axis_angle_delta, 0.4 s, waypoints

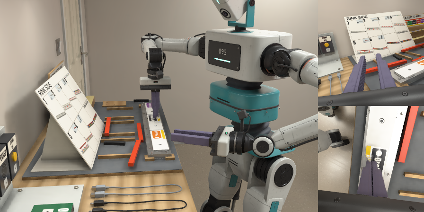R 329 -221 52, 0 0 -100, 93 -36 0, 0. L 465 213 130, 70 -72 0, -72 -70 0, 24. Base. Camera 972 1128 531, -42 -86 -28, -90 44 -1

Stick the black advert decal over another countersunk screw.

right position: 0.0 0.0 -1.3; rotation: -0.31 -0.80 0.52 0.1; gripper: 0.0
left position: 0.0 0.0 0.0; rotation: 0.32 0.95 -0.02 0.1
base: 0.0 0.0 0.0
